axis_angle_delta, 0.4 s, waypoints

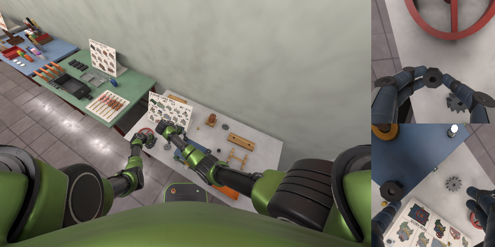R 476 66 221, 0 0 -100, -37 93 0, 106, tips 0 -62 146, 12 62 147, -12 62 147. L 489 286 62, -1 0 -100, 74 -67 0, 23, tips 0 21 145, 12 -18 146, -12 -19 146. Base. Head 0 60. Camera 103 3 1094, 50 0 -87, 0 -100 0

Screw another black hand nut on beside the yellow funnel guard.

right position: -1.2 -3.3 0.1; rotation: -0.07 -0.98 0.17 0.2; gripper: 10.9; thumb: 0.0 -0.3 0.0; index: 0.0 0.0 0.0; middle: 0.0 0.0 0.0
left position: -0.1 0.0 0.1; rotation: 0.43 -0.90 0.01 0.1; gripper: 0.7; thumb: 0.0 -1.1 -0.4; index: 0.0 0.9 -0.3; middle: 0.0 1.0 -0.3
base: 0.0 0.0 0.0
head: 0.1 0.0
